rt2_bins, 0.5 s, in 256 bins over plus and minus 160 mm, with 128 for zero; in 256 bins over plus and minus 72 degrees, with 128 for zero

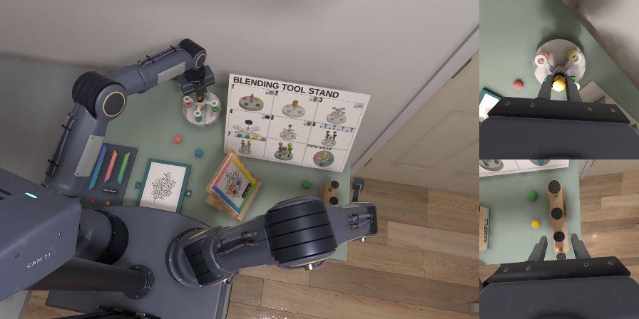R 248 -524 135, 25 0 -97, 0 -100 0, 48. L 596 -33 98, 0 0 -100, 59 -81 0, 26. Base. Camera -9 -276 1105, 36 6 -93, 17 -99 0

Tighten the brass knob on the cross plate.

0 128 128 128 128 128 128 143 128 128 127 128 128 98 200 128 128 128
